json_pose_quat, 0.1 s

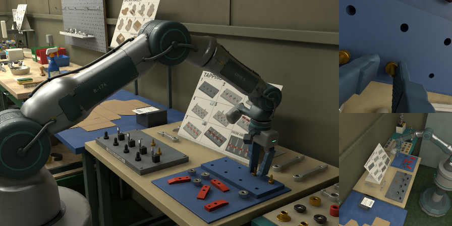R 721 -93 35, 1 12 -99, 10 99 12, 24. Base. Camera -197 -820 560, 60 75 -28, 78 -63 -3
{"arm": {"position": [0.721, -0.093, 0.035], "rotation": [0.003, 0.050, 0.997, 0.061], "gripper": 0.024}, "base": [0.000, 0.000, 0.000]}

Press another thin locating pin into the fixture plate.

{"arm": {"position": [0.721, -0.094, 0.033]}}
